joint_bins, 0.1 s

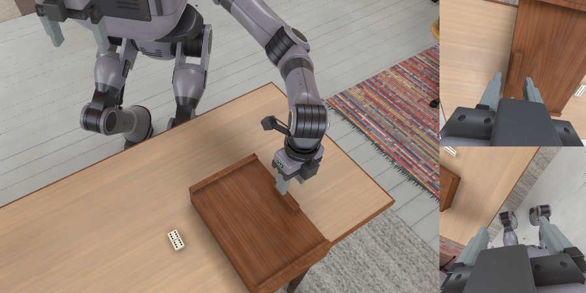R joints 110 -7 -73 66 -77 110 -102, 399 62 934, 0 0 -100, 0 -100 0, 94. L joints 57 54 -31 59 57 -104 36, 491 546 698, 1 0 -100, 70 -71 1, 42. Torso joints 154. Camera 948 487 1407, -59 -14 -80, -22 97 0

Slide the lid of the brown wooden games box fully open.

128 128 128 128 128 128 128 255 128 128 128 128 128 128 128 114 128
